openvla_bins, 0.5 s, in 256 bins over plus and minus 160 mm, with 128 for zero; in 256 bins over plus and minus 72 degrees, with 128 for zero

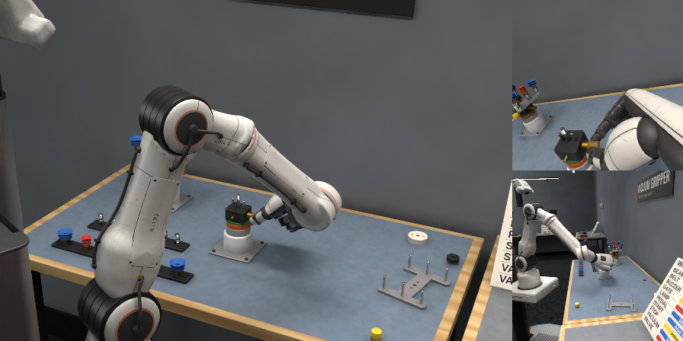R 6 113 1746, -68 40 61, 51 -34 79, 0, tips 21 53 176, 23 80 178, 9 64 89, -14 62 79, -30 59 72. Camera 917, 1 -91 -41

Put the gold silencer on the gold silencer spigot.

127 128 128 128 128 128 34 128 116 128 127 140 128 128 126 134 128 126 134 129 126 133
